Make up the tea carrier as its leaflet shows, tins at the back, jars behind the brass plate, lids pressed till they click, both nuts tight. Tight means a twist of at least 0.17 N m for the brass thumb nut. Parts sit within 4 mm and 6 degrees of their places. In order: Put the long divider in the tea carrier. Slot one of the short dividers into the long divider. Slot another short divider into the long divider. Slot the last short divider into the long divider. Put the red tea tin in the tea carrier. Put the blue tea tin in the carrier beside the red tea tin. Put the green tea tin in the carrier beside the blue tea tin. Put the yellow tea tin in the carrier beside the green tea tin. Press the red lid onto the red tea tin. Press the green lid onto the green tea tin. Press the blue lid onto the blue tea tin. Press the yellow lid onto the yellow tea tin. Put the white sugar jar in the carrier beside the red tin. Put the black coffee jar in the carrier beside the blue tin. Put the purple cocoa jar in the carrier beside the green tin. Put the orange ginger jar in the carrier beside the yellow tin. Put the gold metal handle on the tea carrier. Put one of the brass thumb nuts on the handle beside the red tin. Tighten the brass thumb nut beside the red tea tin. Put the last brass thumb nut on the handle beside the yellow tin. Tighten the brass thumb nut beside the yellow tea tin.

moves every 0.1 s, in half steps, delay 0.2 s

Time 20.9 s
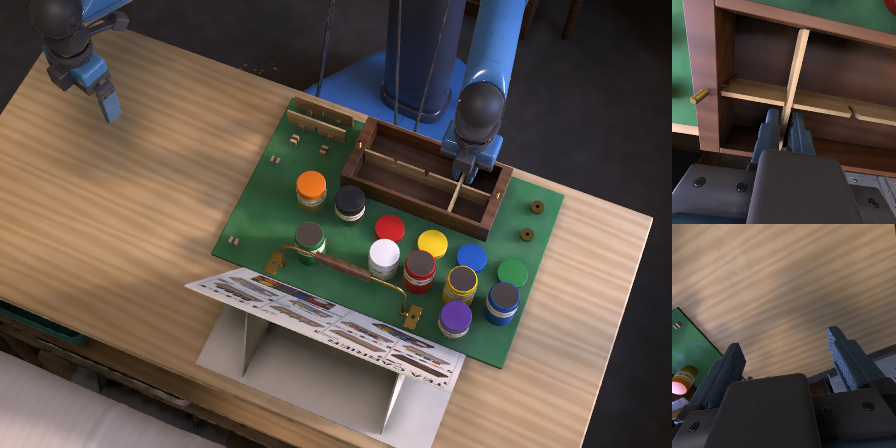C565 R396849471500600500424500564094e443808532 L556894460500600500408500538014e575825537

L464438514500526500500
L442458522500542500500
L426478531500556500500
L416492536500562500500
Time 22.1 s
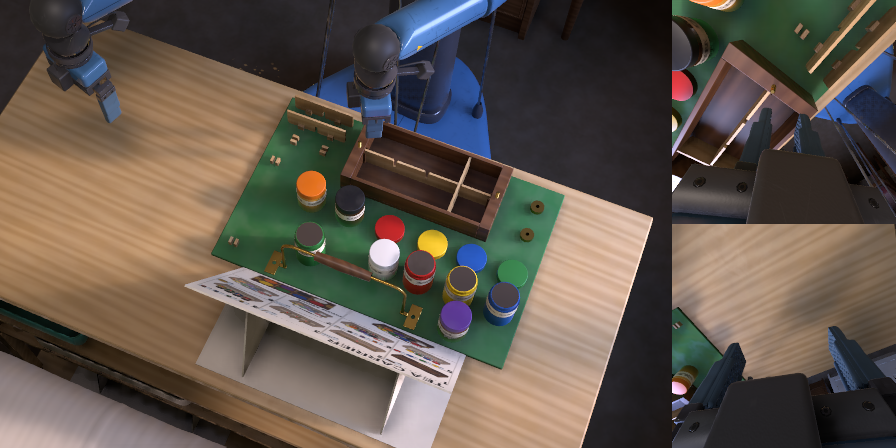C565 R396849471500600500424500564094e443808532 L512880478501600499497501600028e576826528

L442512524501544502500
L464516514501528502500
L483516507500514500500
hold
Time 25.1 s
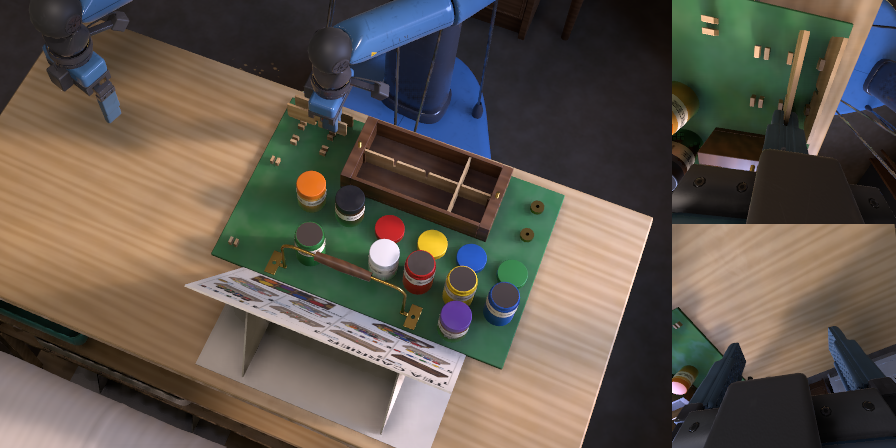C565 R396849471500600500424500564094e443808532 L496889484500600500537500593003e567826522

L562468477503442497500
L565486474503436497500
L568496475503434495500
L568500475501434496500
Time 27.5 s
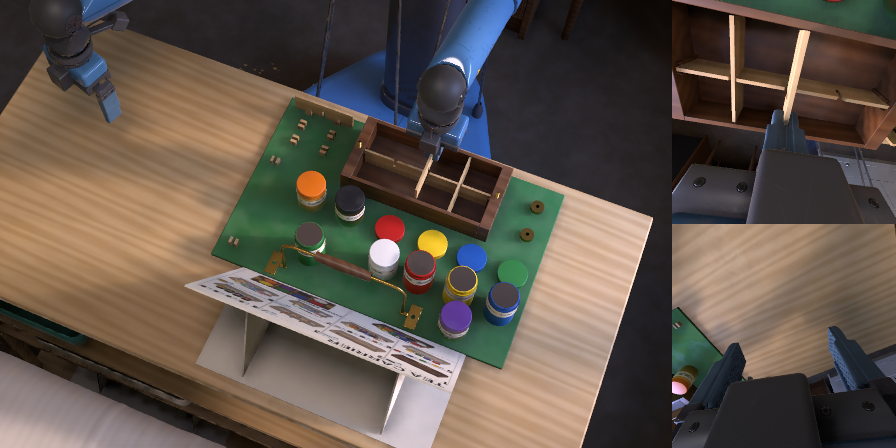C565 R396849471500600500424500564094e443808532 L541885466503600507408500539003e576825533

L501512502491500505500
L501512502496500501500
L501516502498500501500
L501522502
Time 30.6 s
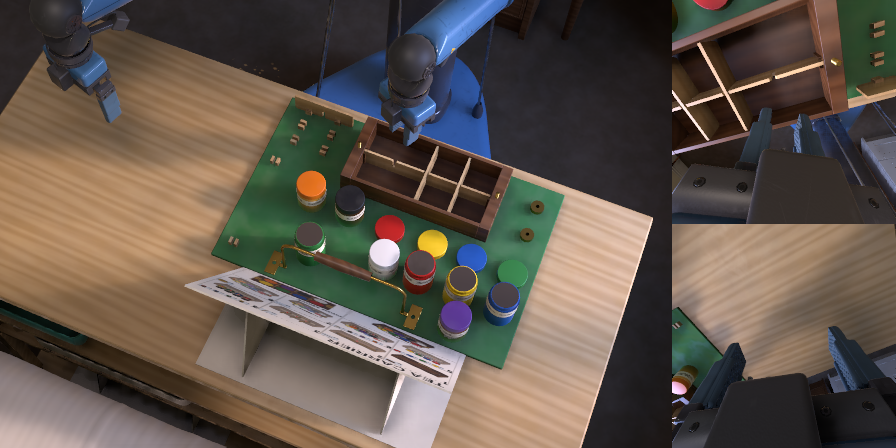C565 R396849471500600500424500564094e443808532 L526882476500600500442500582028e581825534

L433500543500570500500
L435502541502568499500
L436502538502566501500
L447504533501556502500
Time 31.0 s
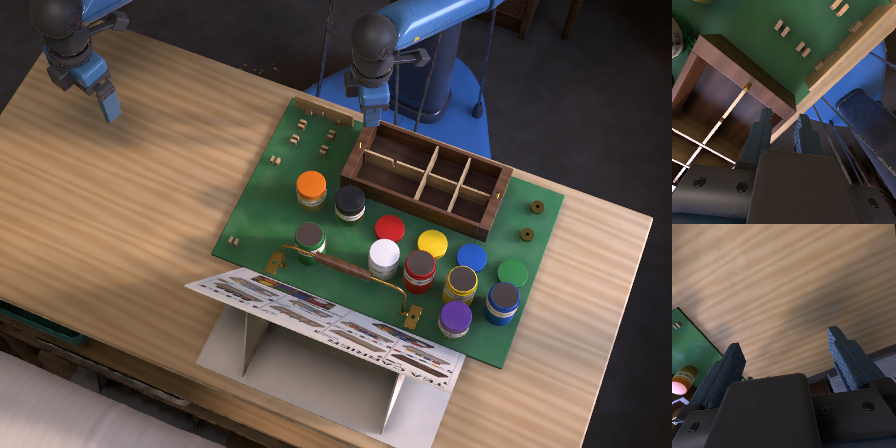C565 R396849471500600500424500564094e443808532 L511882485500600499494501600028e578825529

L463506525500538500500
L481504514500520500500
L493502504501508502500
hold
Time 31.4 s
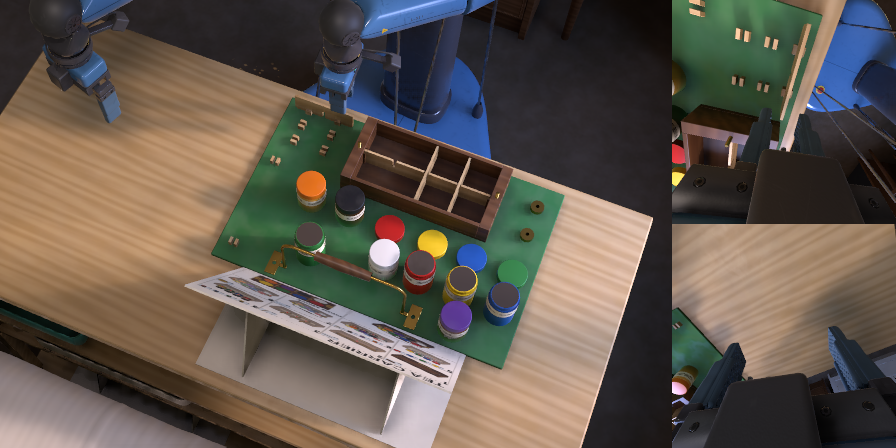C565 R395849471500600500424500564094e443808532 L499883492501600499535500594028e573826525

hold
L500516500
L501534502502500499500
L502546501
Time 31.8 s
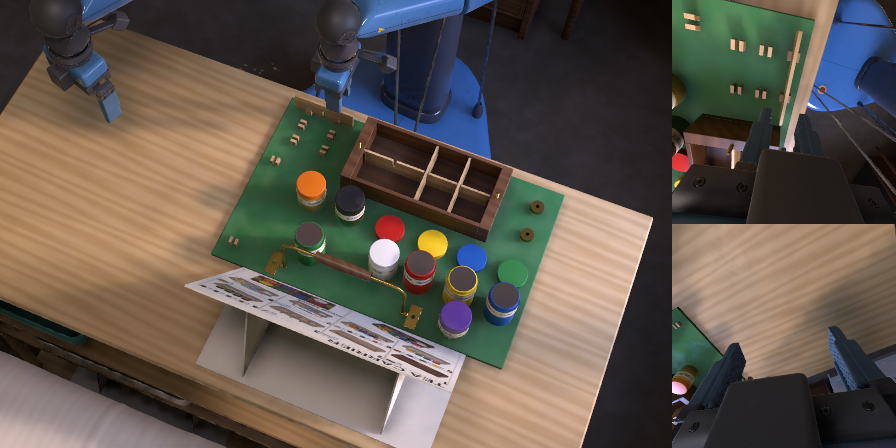C565 R396849471500600500424500564094e443808532 L499884493500600500538501592028e572826525

L500552500
L500544500
L500530500
L502516499
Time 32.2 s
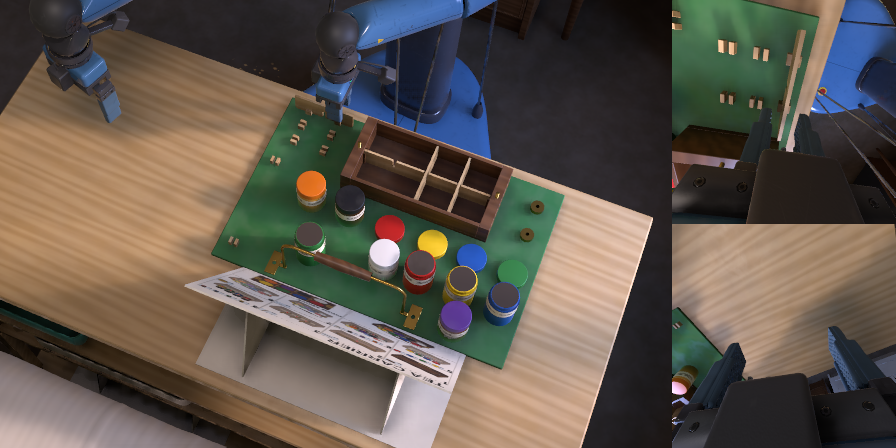C565 R396849471500600500424500564094e443808532 L499893493500600500538499592028e571826524

hold
L501500502
L501500502500500500472
hold
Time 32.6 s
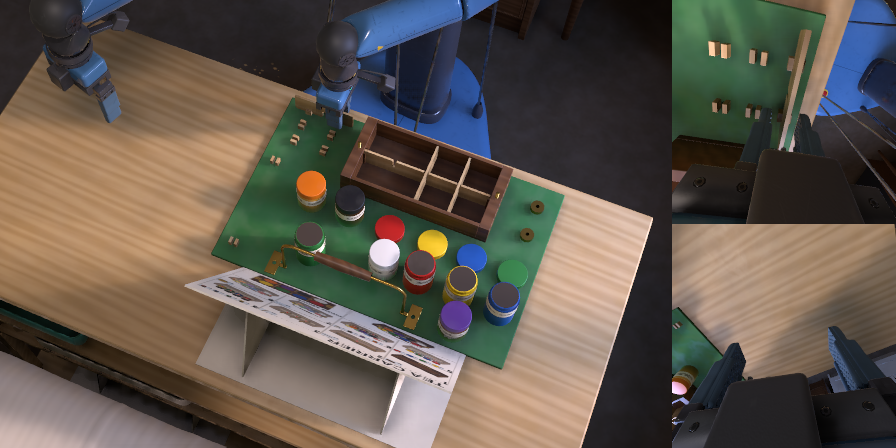C565 R396849471500600500424500564094e443808532 L499898493500600500538500592028e571826524

hold
L500498500
hold
hold
L500500500
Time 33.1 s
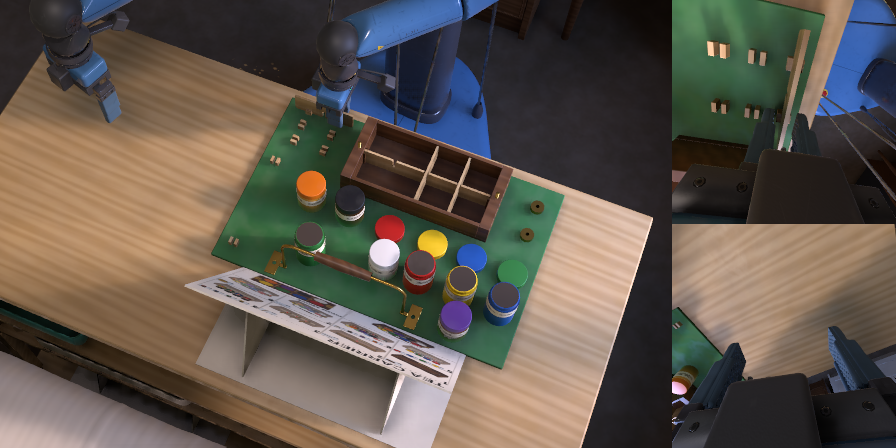C565 R396849471500600500424500564094e443808532 L499898493500600500538500592015e571826524

hold
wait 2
L500478500
L502454499500498500500
L509430493500488500500
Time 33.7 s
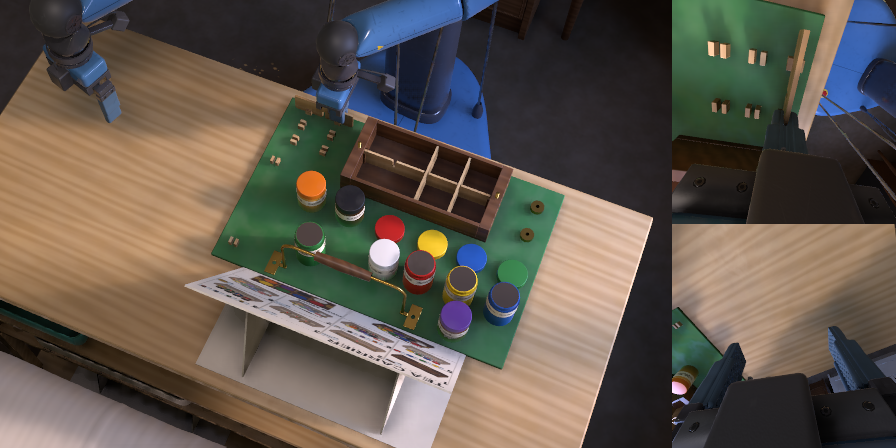C565 R396849471500600500424500564094e443808532 L499898493500600500538500592003e571826524

L516416489500476500500
L528428482501456498500
L540452472503438497500
L545474467503430497500
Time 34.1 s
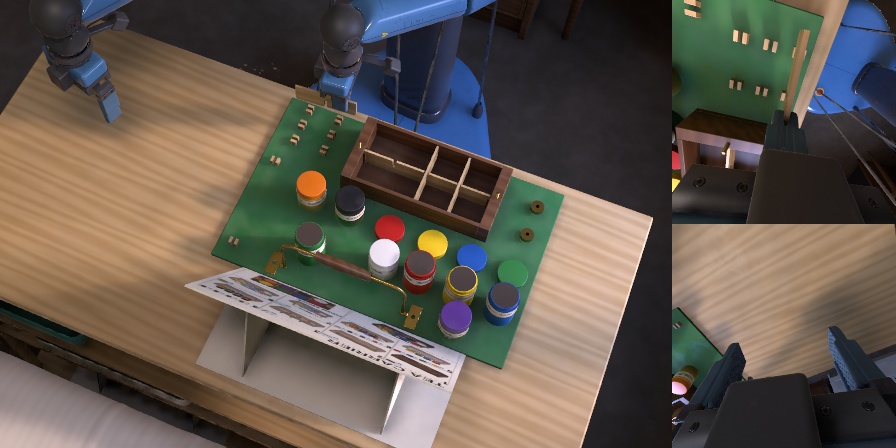C565 R396849471500600500424500564094e443808532 L500883492499600500529500596003e573826525

L547490466503428495500
L547498468503428495500
L547500468503428495500
L545502469501430496500
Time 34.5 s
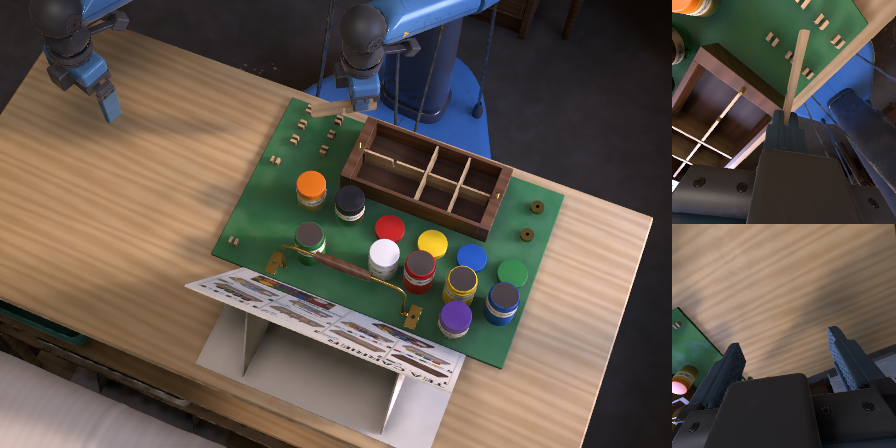C565 R396849471500600500424500564094e443808532 L510876485501600503478497598003e576826527

L545502469501430496500
L543504469500430494500
L542510472500434494500
L531516479501452496500
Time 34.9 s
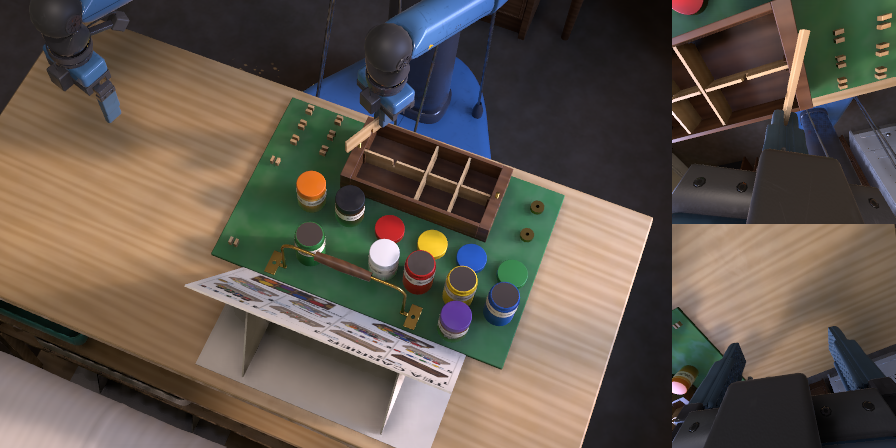C565 R396849471500600500424500564094e443808532 L520877478501600506430497571003e577825530

L519518486501472498500
L509510493499488498500
hold
hold
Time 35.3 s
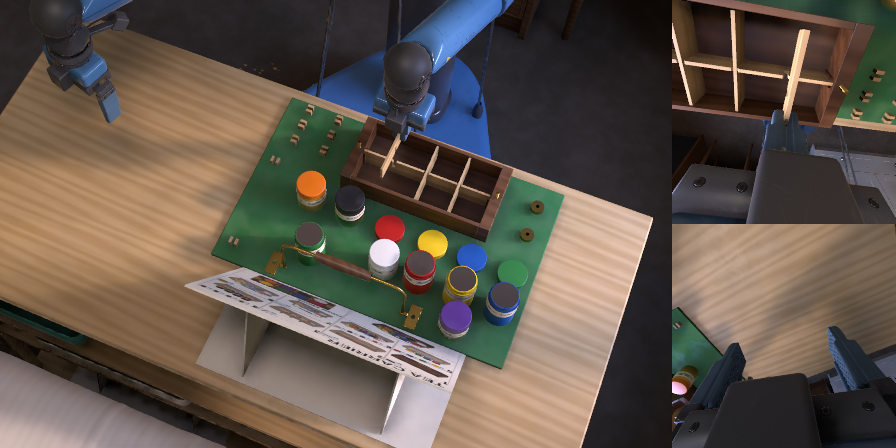C565 R396849471500600500424500564094e443808532 L527880473502600508408499540003e576825530

L500500500500500500500
L500500500
L500504500
L499512498
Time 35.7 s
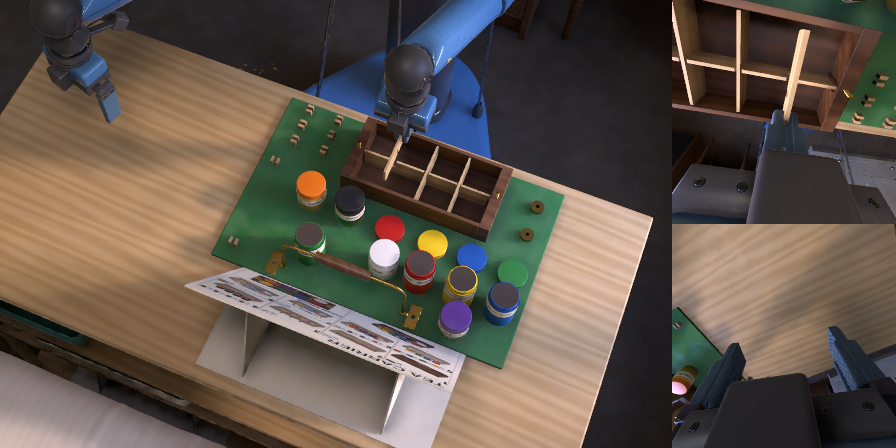C565 R396849471500600500424500564094e443808532 L528880473502600507408499539003e577825531

L499516498
L499518498
L499514496
L496506493
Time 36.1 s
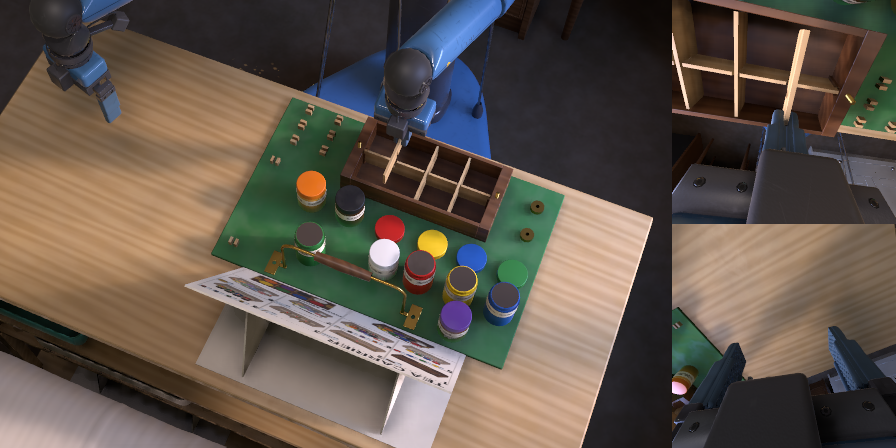C565 R396849471500600500424500564094e443808532 L528883472502600507408499539003e576825530

L496504493496498501500
L499508498489498505500
L500512500487500506500
L501510502
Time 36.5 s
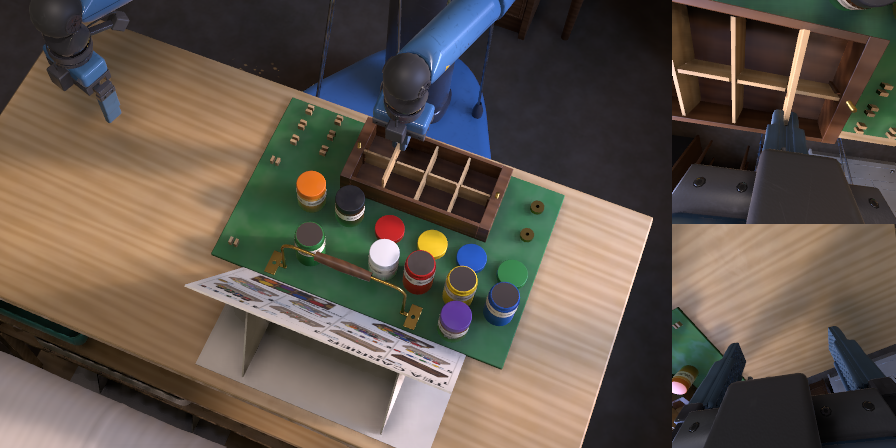C565 R396849471500600500424500564094e443808532 L527885471502600506408499538003e576825530

L501512504498500501500
L503520503
L502526501
L500528500
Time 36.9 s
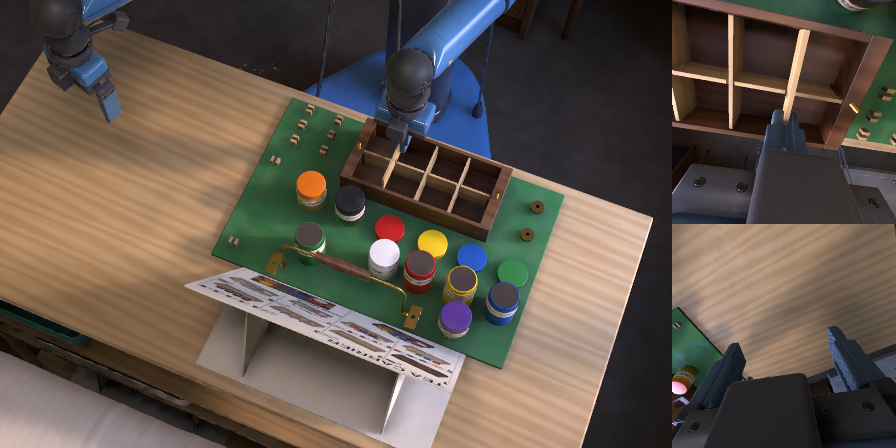C565 R396849471500600500424500564094e443808532 L527888472500600501408500538003e578825533

L500528500
L502526501
L500516500
hold
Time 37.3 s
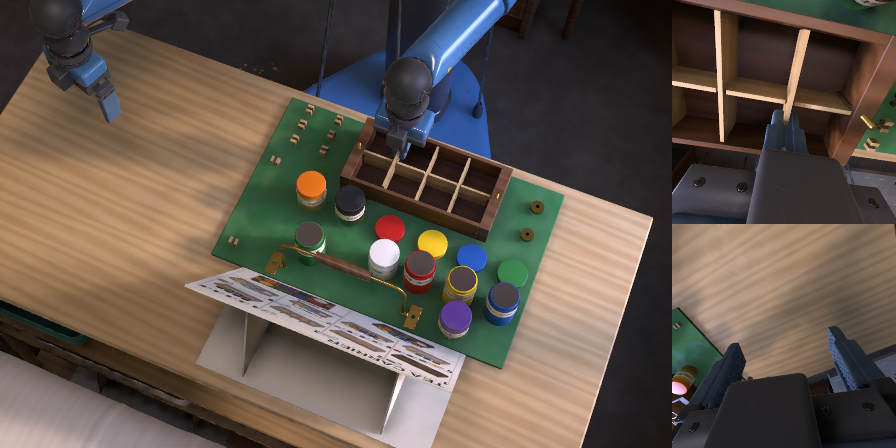C565 R396849471500600500424500564094e443808532 L527894472500600501408500538003e578825532

hold
L501500502500500500514
L501500502500500500511
hold
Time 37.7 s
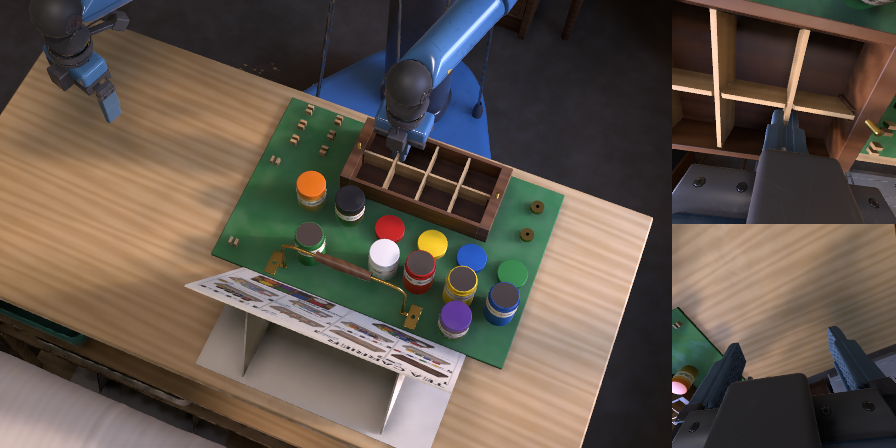C565 R396849471500600500424500564094e443808532 L527896472500600500408500538003e578825532

hold
hold
hold
L500496500500500500540
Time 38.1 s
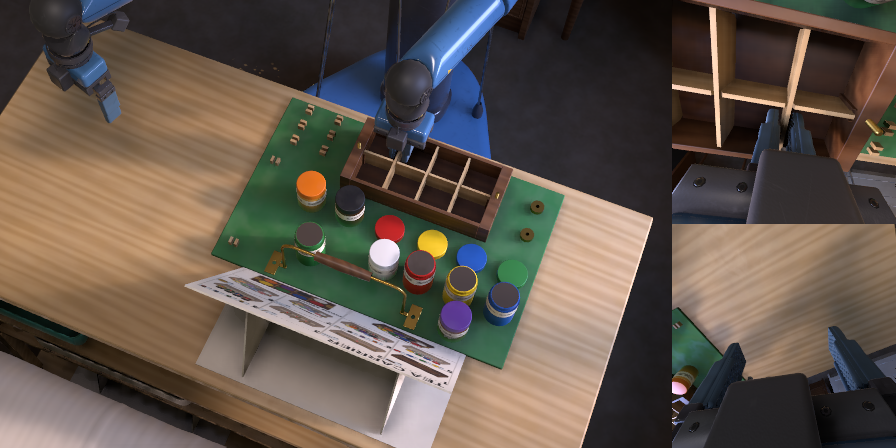C565 R396849471500600500424500564094e443808532 L527896472500600500408500538014e578825532

L499480498500500500540
L499460496500502500540
L501438487500508500540
L503426474500514500529
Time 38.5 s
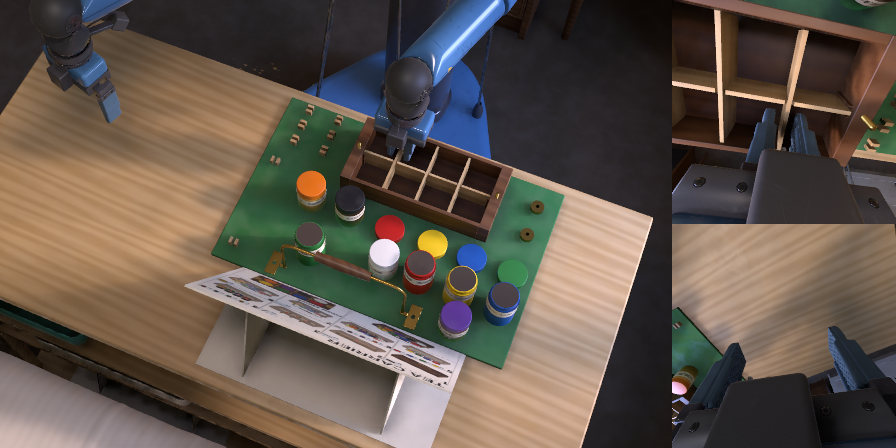C565 R396849471500600500424500564094e443808532 L527893472500600500408500538028e578825533

L506438446500526500500
L508458423500538500500
L507480407500546500500
L509496398499550498500
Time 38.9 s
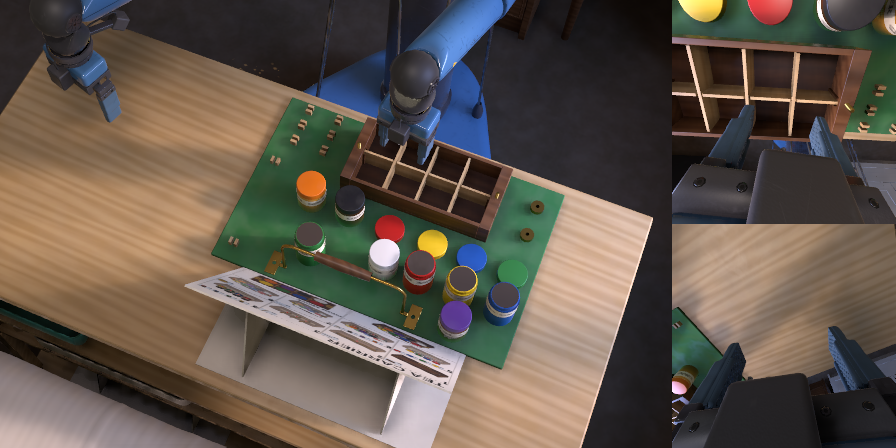C565 R396849471500600500424500564094e443808532 L528879463499600500415499553064e575826530

L510500395499550498500
L509498398500552500500
L509498398498552501500
L510498400498550499500
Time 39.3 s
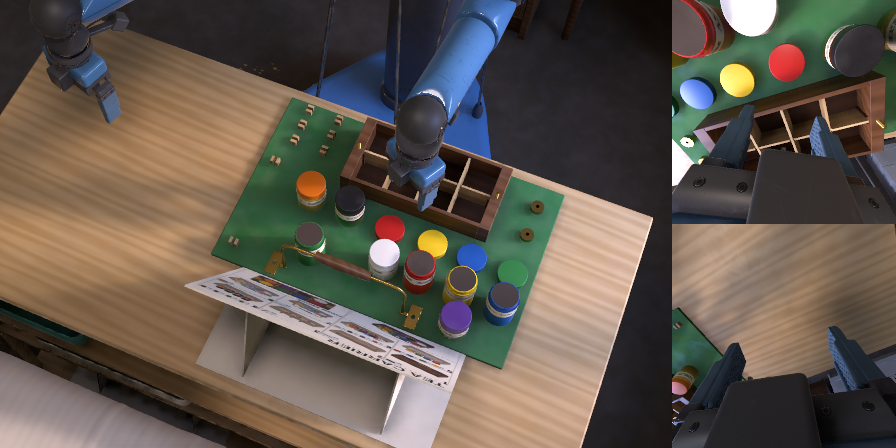C565 R396849471500600500424500564094e443808532 L530878440499600501441499580064e566825514

L510498408498546499500
L509500419498542501500
L506500438498532501500
L504498462498520499500
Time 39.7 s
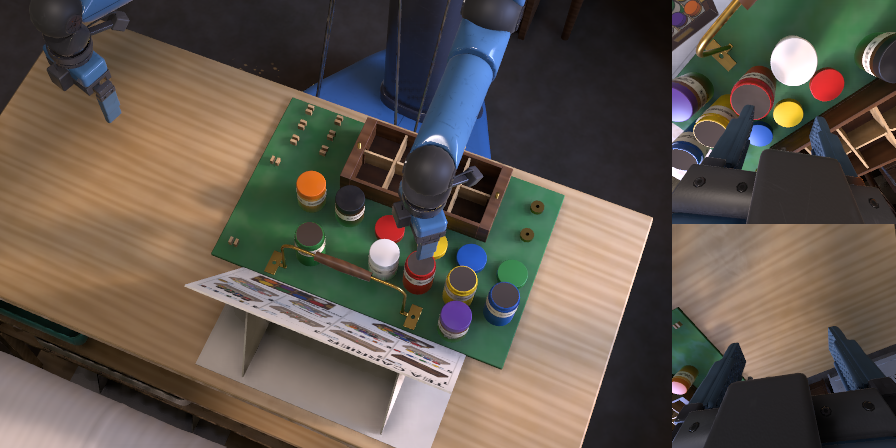C565 R396849471500600500424500564094e443808532 L533877419500600501474499597064e561821496

L502498483
L499498496500502500500
hold
hold
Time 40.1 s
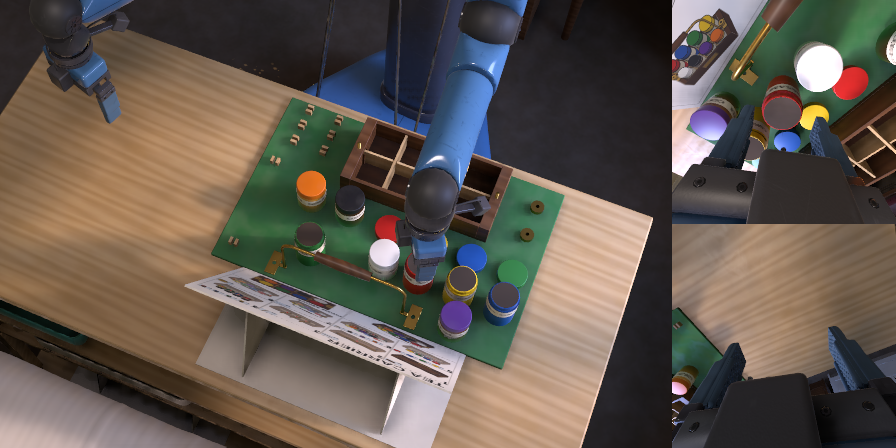C565 R396849471500600500424500564094e443808532 L533877412500600500487500599064e559817487

L502516501
L504532499
L504542499
L502546499498500501500
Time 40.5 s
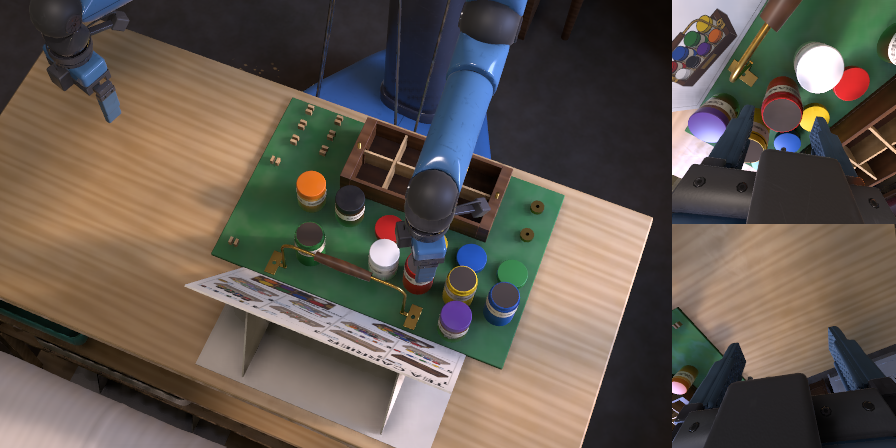C565 R396849471500600500424500564094e443808532 L534880412500600501487499599064e559817487

L502542501
L501530502
L500514500
hold
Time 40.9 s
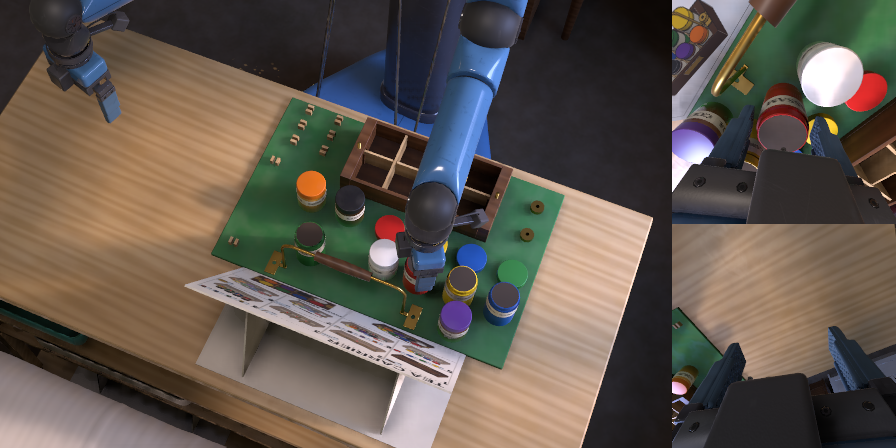C565 R396849471500600500424500564094e443808532 L534889412500600500487500599064e559817486

hold
L501498502500500500474
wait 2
L500500500
hold
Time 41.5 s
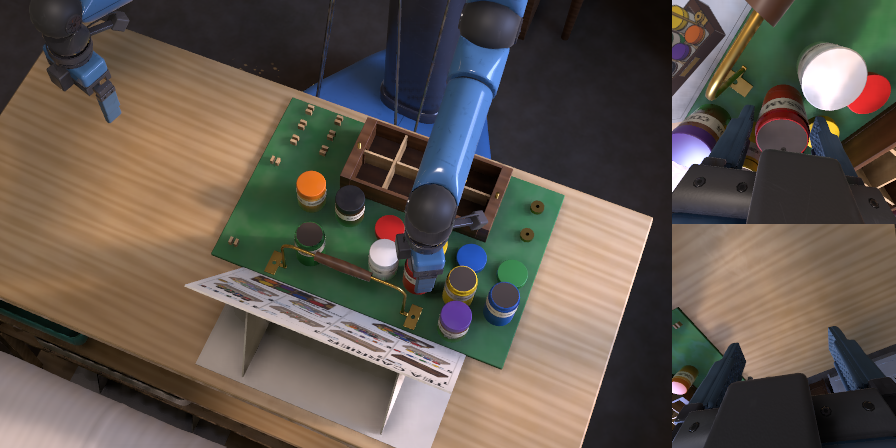C565 R396849471500600500424500564094e443808532 L534890412500600500487500599064e559817486

hold
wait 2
L500480500
L502460501
L510442512
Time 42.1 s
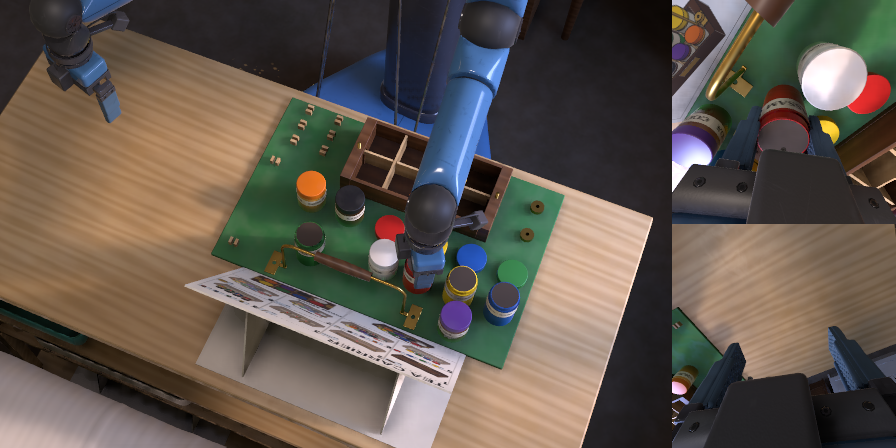C565 R396849471500600500424500564094e443808532 L534890412500600500487500599049e559816486

L520434526
L534450547
L550472567
L559488579
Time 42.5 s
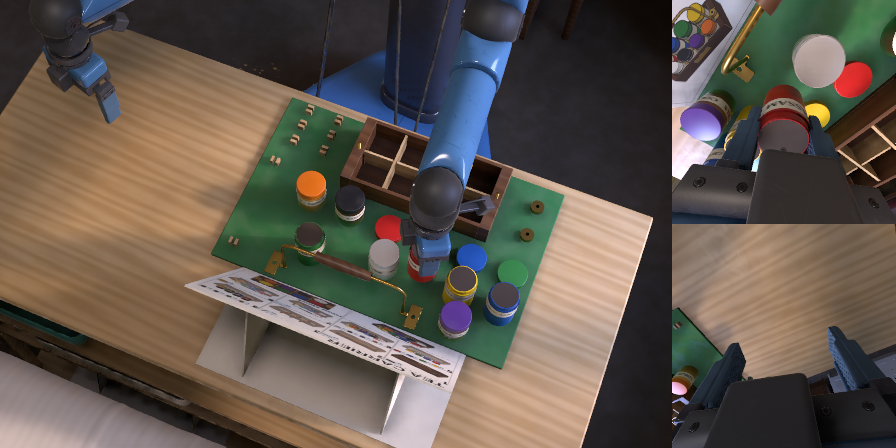C565 R396849471500600500424500564094e443808532 L536879414500600499487500599049e561819491

L562496580
L557500578
L553500570
L540500553
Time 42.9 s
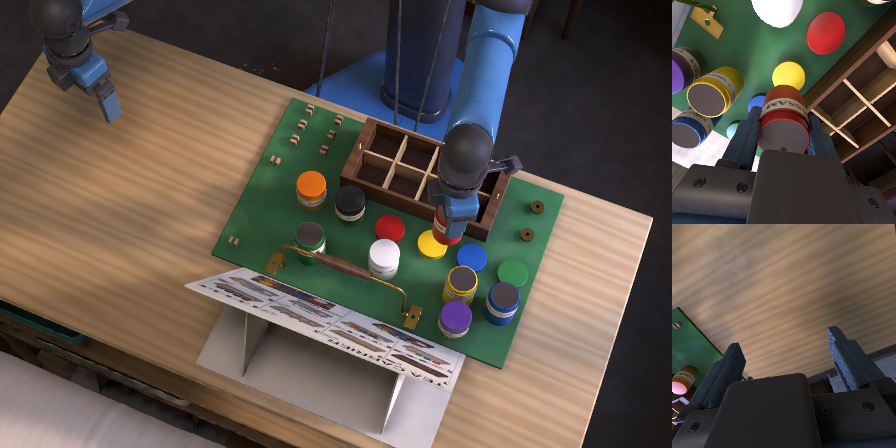C565 R396849471500600500424500564094e443808532 L548875430500600499487501599049e567824508

L524502535
L513502517
hold
hold
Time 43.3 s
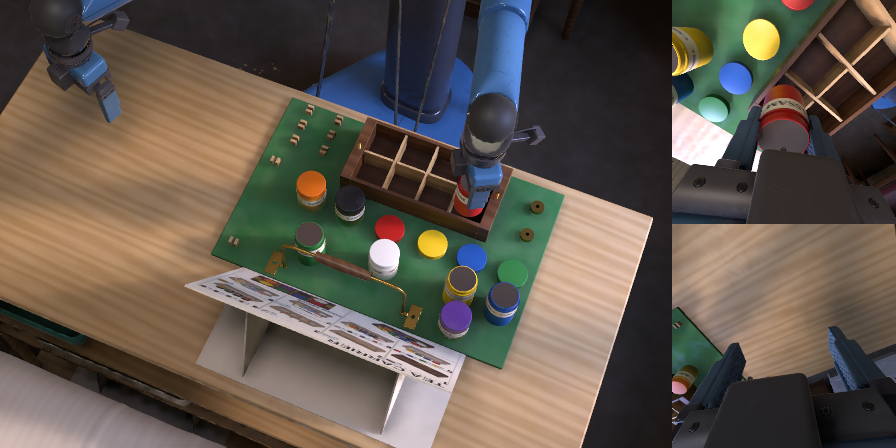C565 R396849471500600500424500564094e443808532 L557875442500600500487500599049e571826521

hold
L498506501
L498514501
L498524501
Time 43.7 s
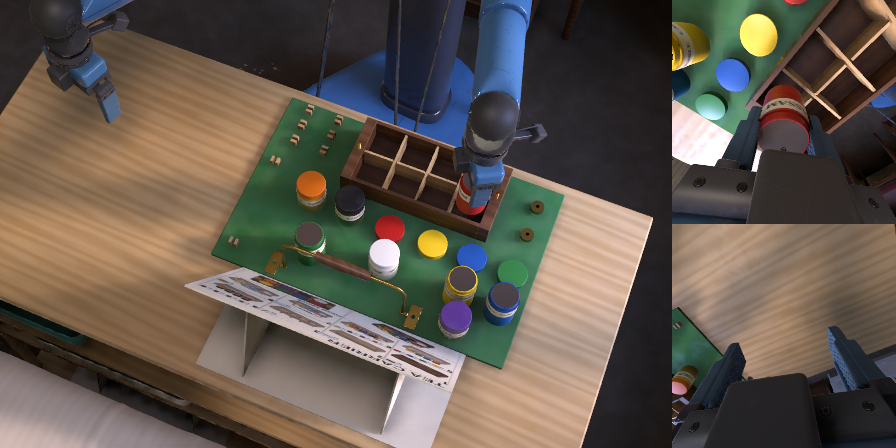C565 R396849471500600500424500564094e443808532 L557875443500600500487500599049e571826521

L499532498
L500538500
L500538500
L500534500
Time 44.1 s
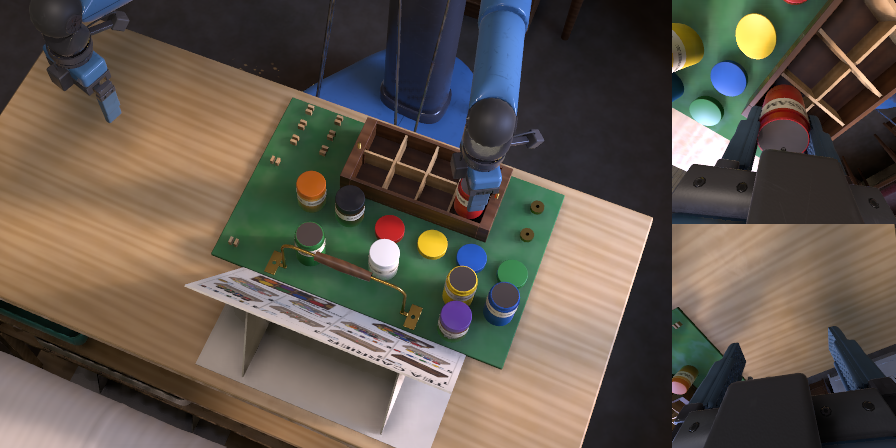C565 R396849471500600500424500564094e443808532 L557880443500600500487500599049e571826521

L500524500
L500512500
hold
hold
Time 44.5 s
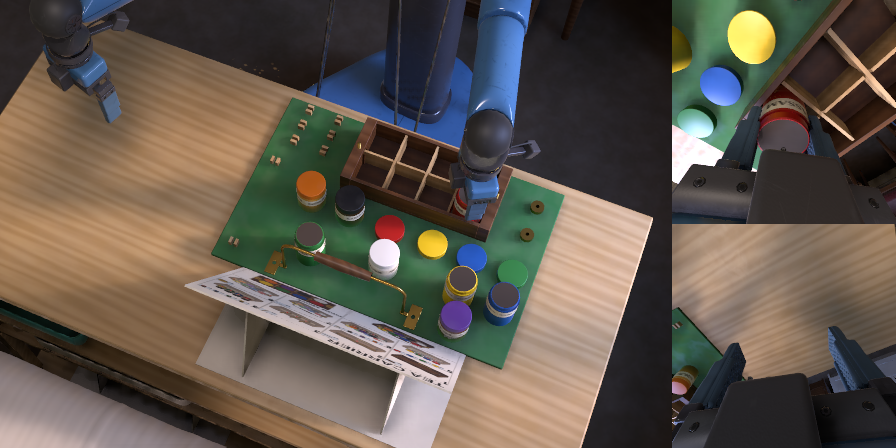C565 R396849471500600500424500564094e443808532 L557888443500600500487500599049e571826522

L501500502500500500514
L501500502500500500511
hold
hold
L500500500
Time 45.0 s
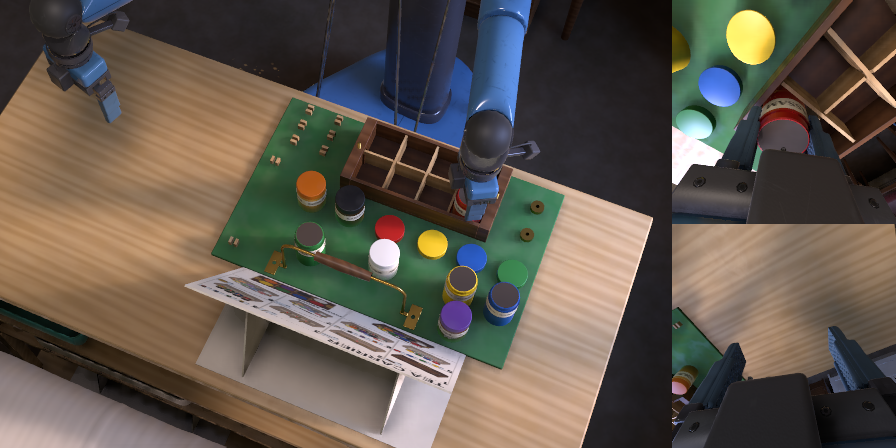C565 R396849471500600500424500564094e443808532 L557888443500600500487500599049e571826522

hold
L499490498
L500474500
L500454500500500500504
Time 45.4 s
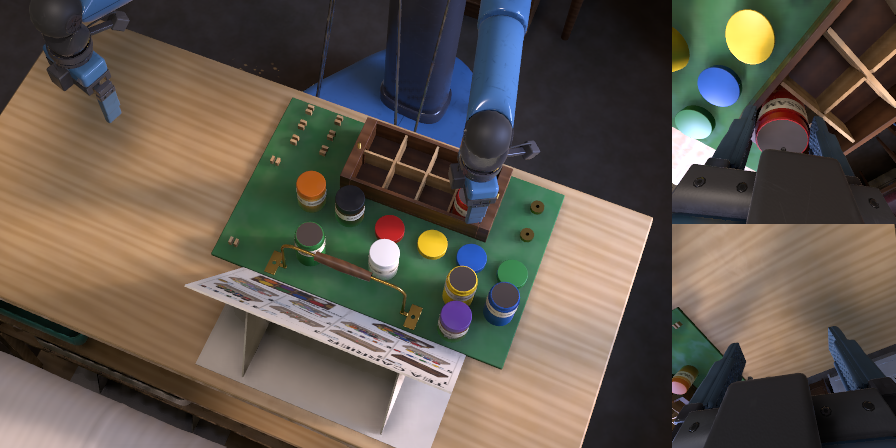C565 R396849471500600500424500564094e443808532 L557888443500600500487500599060e571826522

L502434499
L503434489
L507450471
L512468447
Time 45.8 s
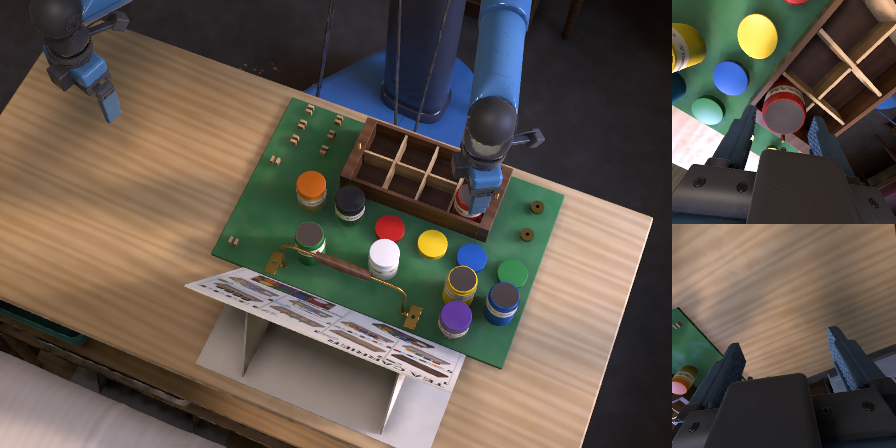C565 R396849471500600500424500564094e443808532 L557877442500600499487500599063e571826522

L518488424
L521498411
L522500407
L524500406
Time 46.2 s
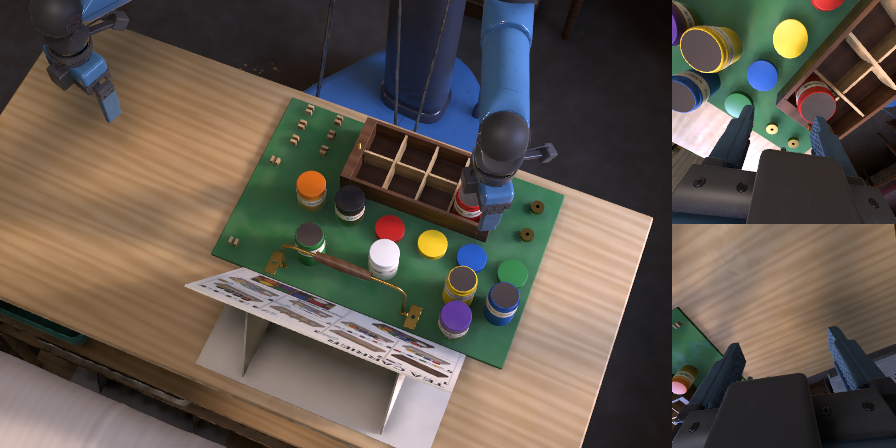C565 R396849471500600500424500564094e443808532 L560871429500600500487500599064e570825510

L524502408
L522506413
L519514420
L514522440
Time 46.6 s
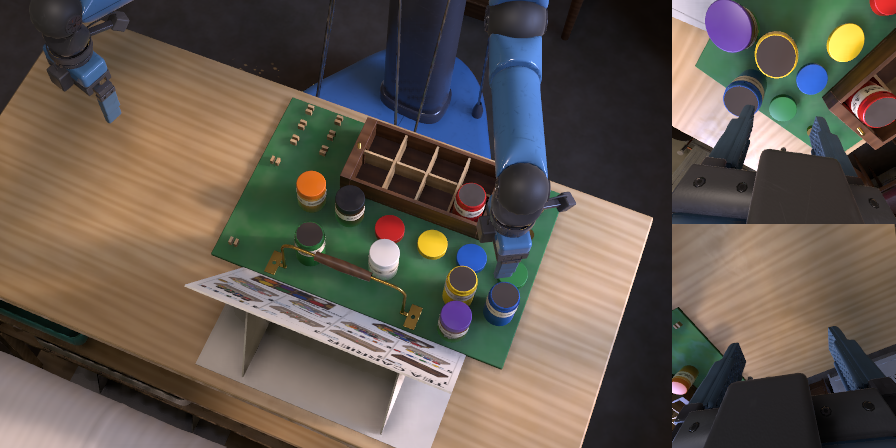C565 R396849471500600500424500564094e443808532 L566872408500600501487499599064e570819490

L507526467
L503520487
L501508498
hold
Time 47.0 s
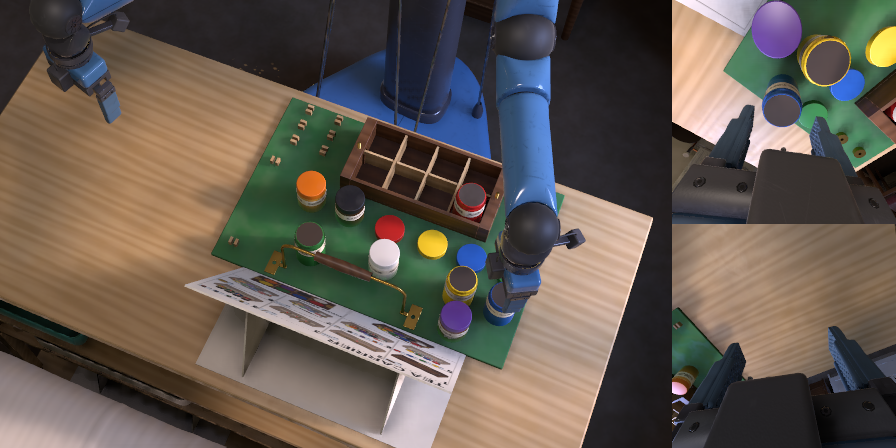C565 R396849470500600500424500564094e443808532 L568877397500600501487499599064e570813477

hold
hold
L500514500
L501530502
